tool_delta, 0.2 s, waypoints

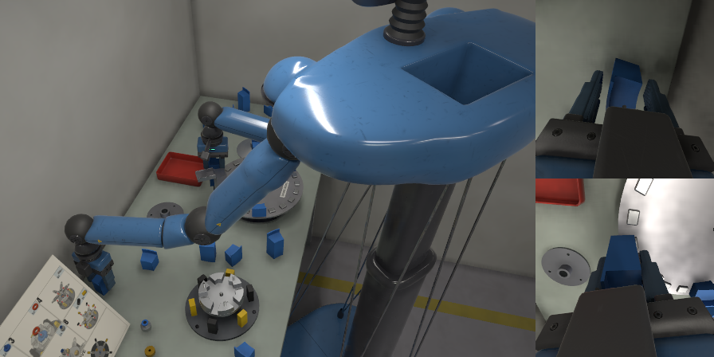R -159 1015 1138, -1 100 0, 100 1 3, 39. L -462 1119 772, 1 100 0, -91 1 41, 56. Base. Camera 1159, 1 68 73, 100 -2 0

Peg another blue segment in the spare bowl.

R499511502500500500490 L500500521500500500460 B500500500
